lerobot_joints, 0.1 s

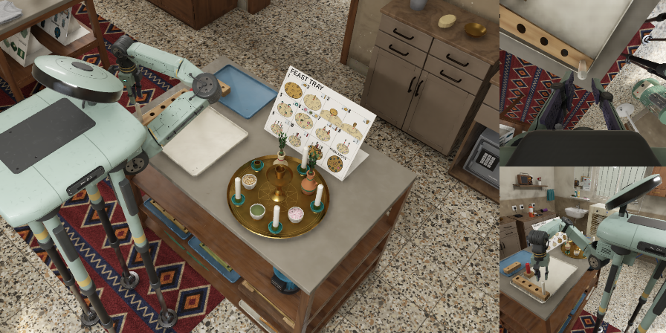R joints 17 111 -69 123 -61 95 -9, 458 279 983, 0 1 -100, -87 -49 0, 31. Torso joints 621. Base. Camera -315 -1086 2377, 46 43 -78, 69 -73 1
{"j1.pos": 17.4, "j2.pos": 110.9, "j3.pos": -69.0, "j4.pos": 122.5, "j5.pos": -61.4, "j6.pos": 95.0, "j7.pos": -9.0, "grip.pos": 26, "t1.pos": 620.7, "forward.pos": 0.0, "left.pos": 0.0, "turn_left.pos": 0.0}

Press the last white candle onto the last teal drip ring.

{"j1.pos": 17.5, "j2.pos": 110.8, "j3.pos": -69.0, "j4.pos": 122.7, "j5.pos": -61.5, "j6.pos": 94.9, "j7.pos": -9.1, "grip.pos": 26, "t1.pos": 620.7, "forward.pos": 0.0, "left.pos": -0.1, "turn_left.pos": 0.0}
